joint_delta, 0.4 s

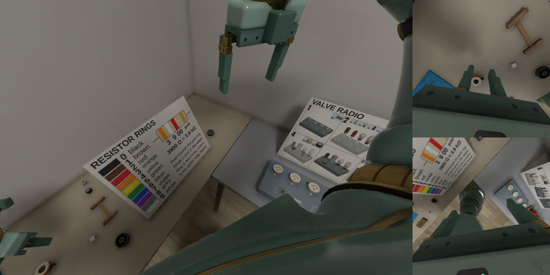R joints 130 54 -88 118 -107 135 -161, 341 -230 463, 0 0 -100, 0 -100 0, 110. L joints 87 83 -114 113 93 -67 28, 355 421 86, 7 -4 -100, -42 -91 0, 34. Torso joints 377. Base. Camera 123 -31 609, 58 -26 -77, -41 -91 0

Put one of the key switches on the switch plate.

R504500501498501504497500 L539308490311573517627500 T497 B500500500
